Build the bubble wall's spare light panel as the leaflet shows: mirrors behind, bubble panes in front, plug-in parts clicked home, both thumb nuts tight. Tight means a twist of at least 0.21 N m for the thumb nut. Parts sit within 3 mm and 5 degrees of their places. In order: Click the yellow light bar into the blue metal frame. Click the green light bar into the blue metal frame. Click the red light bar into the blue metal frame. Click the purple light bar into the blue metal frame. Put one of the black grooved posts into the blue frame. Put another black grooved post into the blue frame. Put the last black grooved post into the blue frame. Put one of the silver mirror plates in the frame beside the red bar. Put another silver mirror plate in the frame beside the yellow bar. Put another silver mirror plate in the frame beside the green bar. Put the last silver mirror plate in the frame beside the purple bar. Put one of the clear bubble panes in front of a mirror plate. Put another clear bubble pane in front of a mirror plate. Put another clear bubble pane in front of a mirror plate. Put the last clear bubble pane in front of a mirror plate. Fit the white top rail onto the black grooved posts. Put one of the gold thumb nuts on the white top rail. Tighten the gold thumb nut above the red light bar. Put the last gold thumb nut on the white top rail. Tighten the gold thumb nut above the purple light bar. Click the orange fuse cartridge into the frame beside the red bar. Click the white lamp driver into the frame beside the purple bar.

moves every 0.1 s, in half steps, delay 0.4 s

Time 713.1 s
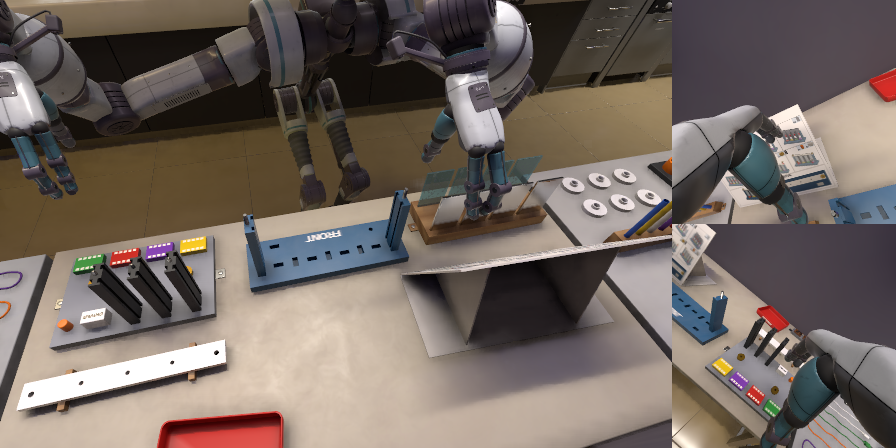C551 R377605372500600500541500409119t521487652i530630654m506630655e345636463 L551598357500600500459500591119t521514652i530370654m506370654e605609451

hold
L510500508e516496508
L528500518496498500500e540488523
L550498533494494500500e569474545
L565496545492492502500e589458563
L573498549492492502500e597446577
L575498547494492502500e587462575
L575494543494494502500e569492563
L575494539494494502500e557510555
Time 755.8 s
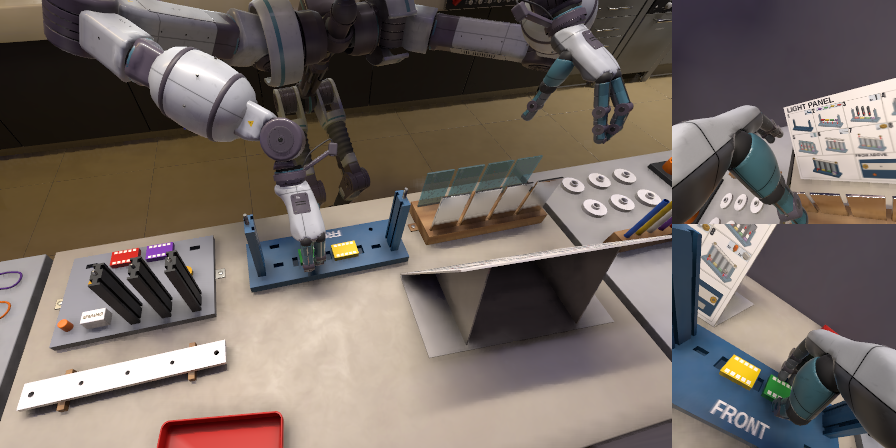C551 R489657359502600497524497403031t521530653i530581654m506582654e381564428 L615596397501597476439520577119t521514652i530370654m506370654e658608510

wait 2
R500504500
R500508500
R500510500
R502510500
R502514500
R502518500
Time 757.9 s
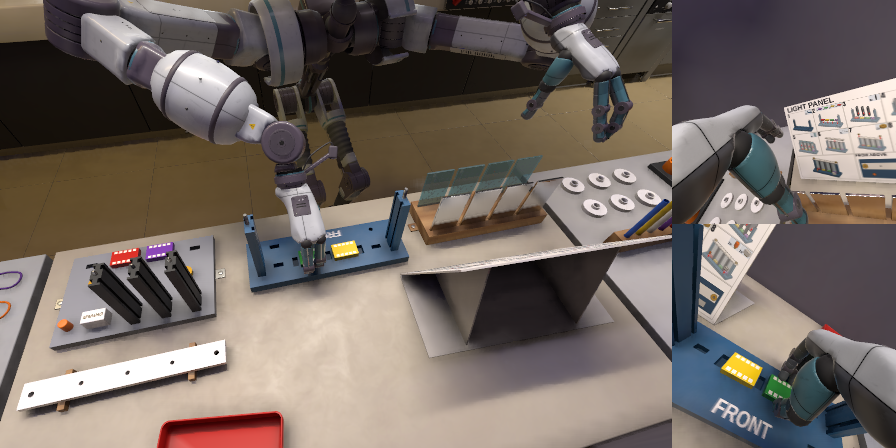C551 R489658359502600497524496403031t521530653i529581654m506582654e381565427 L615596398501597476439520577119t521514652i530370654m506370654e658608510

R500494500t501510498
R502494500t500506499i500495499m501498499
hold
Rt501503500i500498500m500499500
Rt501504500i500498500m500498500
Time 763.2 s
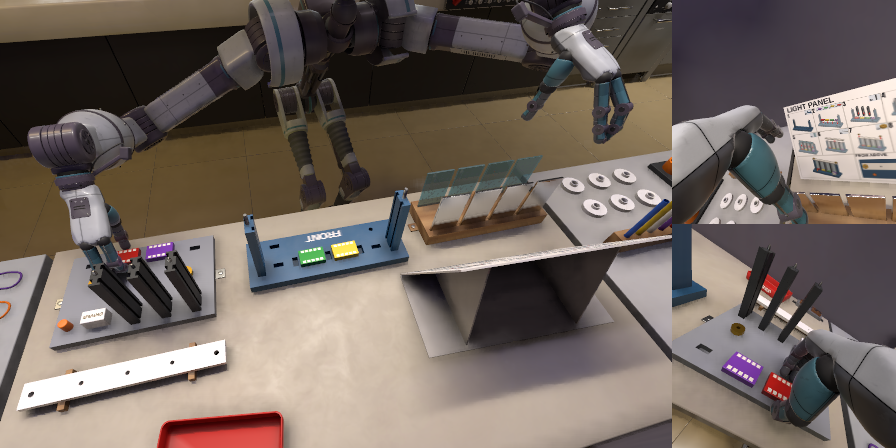C551 R382661358503600498524497403040t522528653i529590654m506589654e349664479 L615596397501597476439520577119t521514652i530370654m506370654e658608510

Rt500506499i500499500m500498499
Rt501518496i500493498m500494498
Rt502528492i500487495m500491497
Rt502528491i500484495m500490497
Rt502527492m500490497
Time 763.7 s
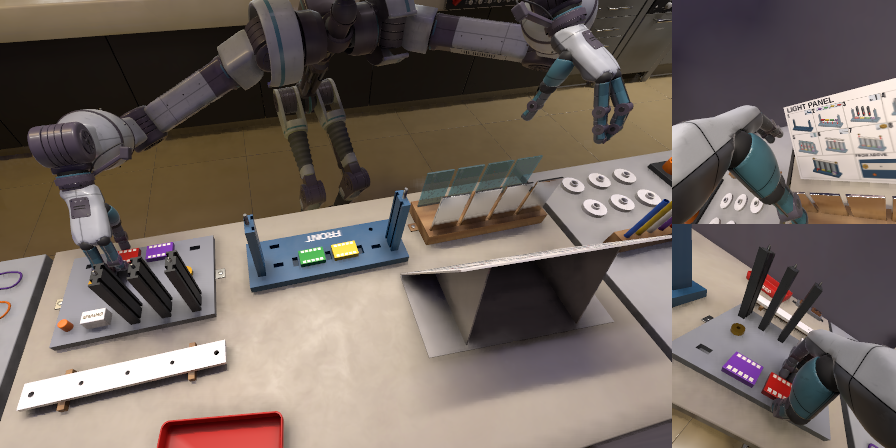C551 R382661358503600498524497403037t522529653i529585655m506586655e349664479 L615596397501597476439520577119t521514652i530370654m506370654e658608510

R500494498i500484496
R498488498
R500480498
R502474498
R510468502
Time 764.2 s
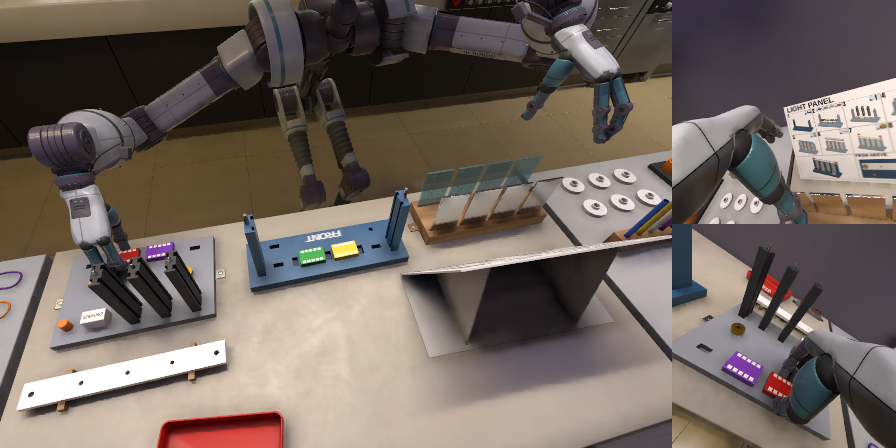C551 R382661358503600498524497403032t522532653i529585654m505585654e349663479 L615596397501597476439520577119t521514652i530370654m506370654e658608510

R522466508
R542466519
R558466525
R574470529e494482494
R582474533e494480492
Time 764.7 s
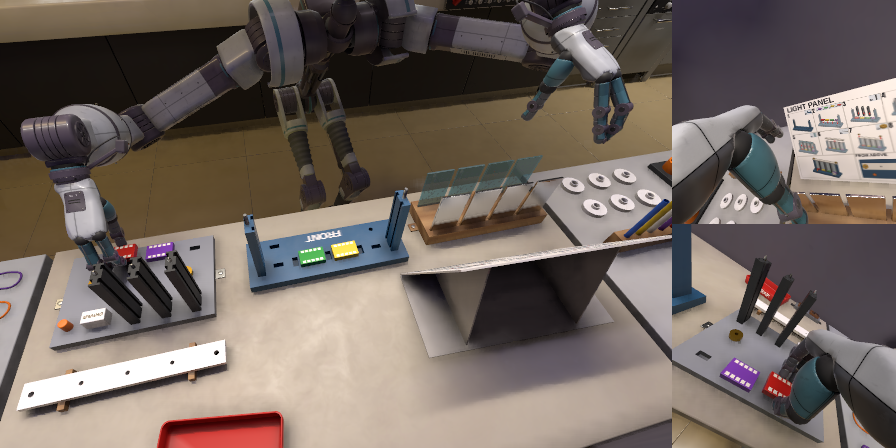C551 R383655358503600498524497403032t522532653i530585654m505585654e348661477 L615596397501597476439520577119t521514652i530370654m506370654e658608510

R588482535e496484490
R590490535e498486488
R592498535e496482488
R592498535
R592498531
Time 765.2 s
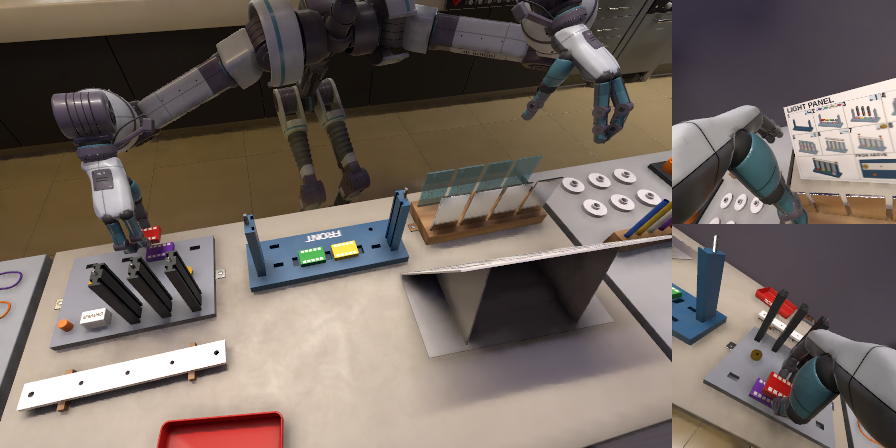C551 R402646366503600497524497403032t522532653i530585654m505585654e347656474 L615596397501597476439520577119t521514652i530370654m506370654e658608510

R592496525
R594496523
R598496523
R598498523
R598500521
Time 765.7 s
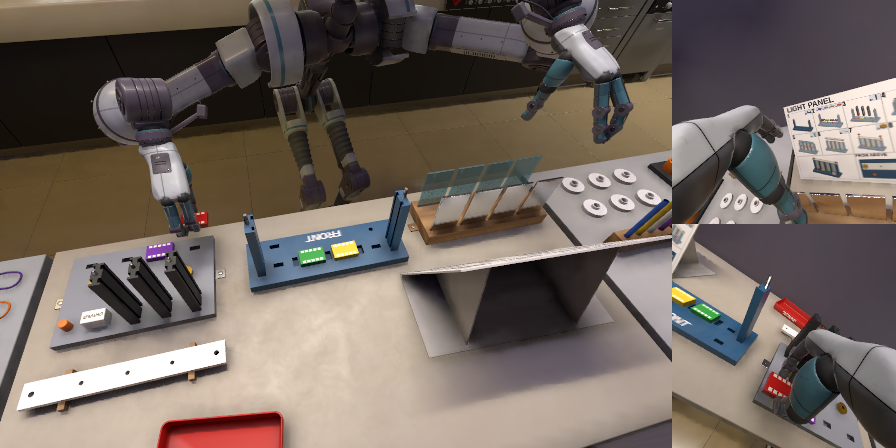C551 R424645374502600497524497403032t522532653i530585654m505585654e346650470 L615596397501597476439520577119t521514652i530370654m506370654e658608510

R592500521
R582500519
R580498515e529358462
R586498513
R594500509
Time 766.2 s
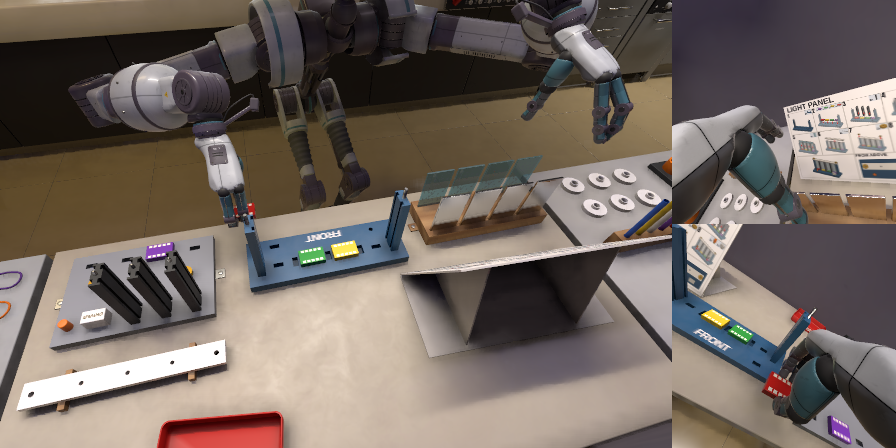C551 R450645381502600498524497403032t522533653i530585654m505585654e344623459 L615596397501597476439520577119t521514652i530370654m506370654e658608510

R598500501
R598502493
R598504487
R596504481
R590504473e595452443
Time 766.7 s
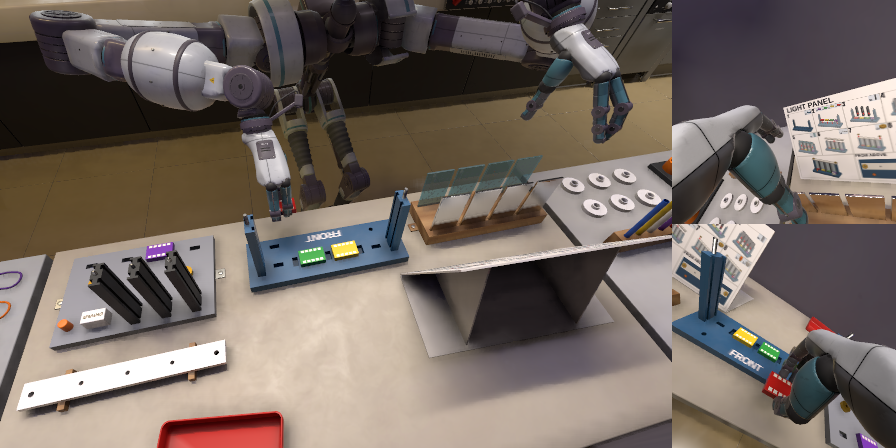C551 R473645385502600498524497403032t522533653i530585654m505585654e355581447 L615596397502597476439520577119t521514652i530370654m506370654e658608510

R586506467e589468447
R581510463e589474453
R577512459
R569516455
R561520457
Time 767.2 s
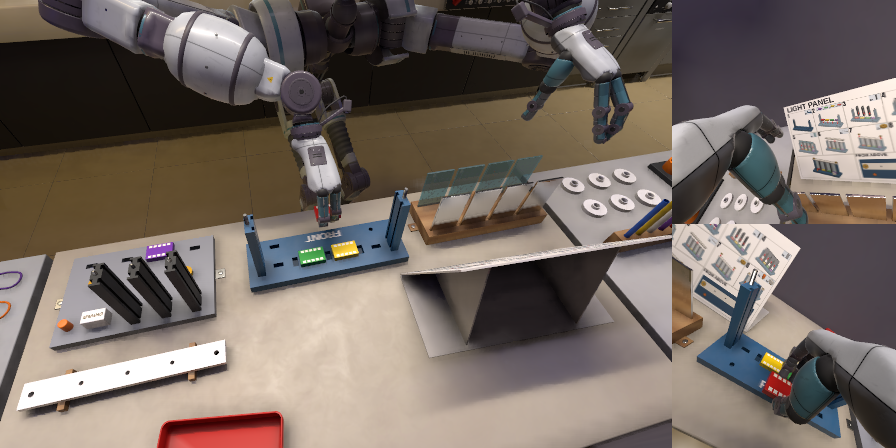C551 R499646382502600498524498403032t522533653i530585654m505585654e383556431 L615596397501597476439520577119t521514652i530370654m506370654e658608510

R550522467e550512465
R540520479e530528468
R526516488e514532476
R514512494e504524484
R508504498
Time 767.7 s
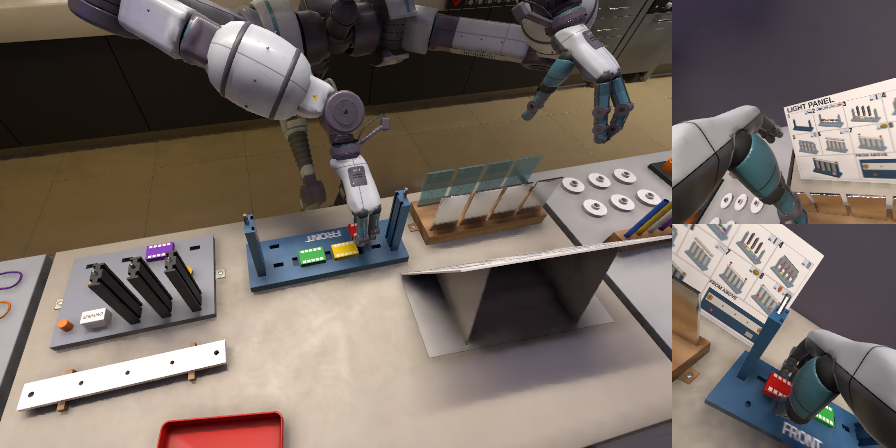C551 R519651371502600498524498403032t522533653i530585654m505585654e406551420 L616596397501597476439520577119t521514652i530370654m506370654e658608510

R504504500
R502502500500500498500
hold
hold
hold
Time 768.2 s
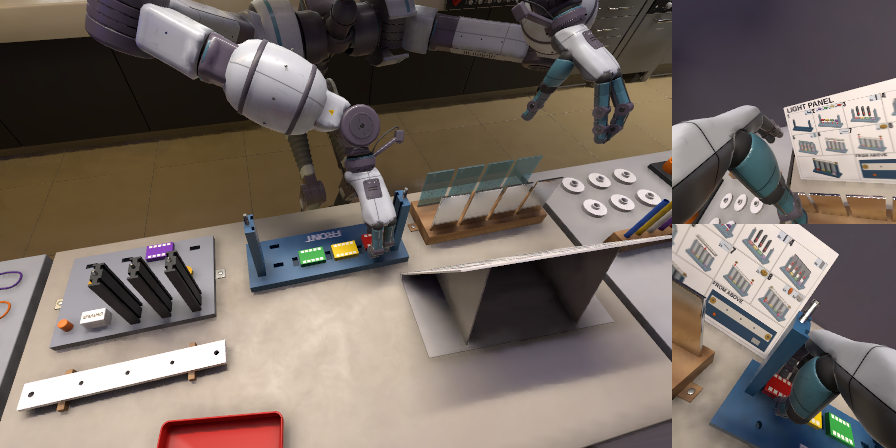C551 R525655368503600498524497403032t522533653i530585654m505585654e411557414 L615596397501597476439520577119t521514652i530370654m506370654e658608510

hold
R504502504500498500500
R506504506
R504506504498498500500
R502508502
R500510500
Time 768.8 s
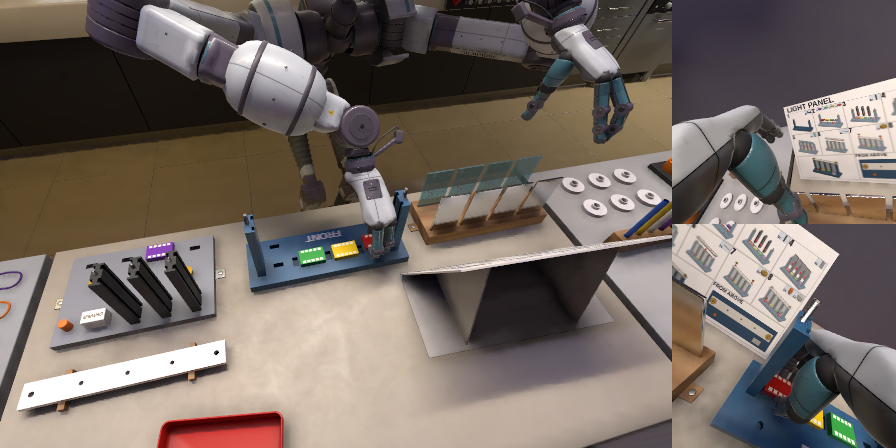C551 R526655368504600498524497403032t522533653i530585654m505585654e411557414 L615596397501597476439520577119t521514652i530370654m506370654e658608510

R500508500
R500508500
R500508500
R500506500
R500504500
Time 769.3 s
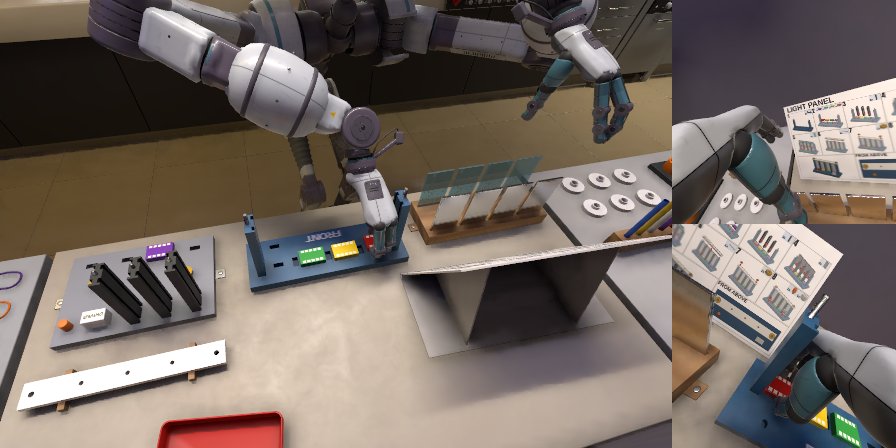C551 R526657369504600497525496403032t522533653i530585654m505585654e412558413 L615596397501597476439520577119t521514652i530370654m506370654e658608510

hold
hold
hold
R500504500e498510496
R502508500m501489496e494522492
